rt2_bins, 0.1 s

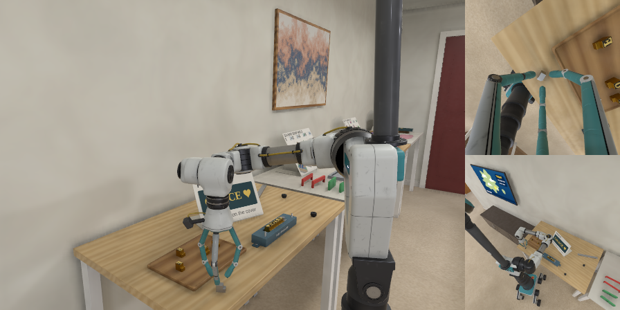R 391 62 48, 0 0 -100, 15 -99 0, 35, tips 0 -24 199, 21 12 199, -20 12 200. Base. Camera 160 769 544, 26 -94 -21, -96 -26 0

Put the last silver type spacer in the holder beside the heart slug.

0 128 128 128 128 128 128 205 128 128 128 128 128 128 128 128 128 128 128 128
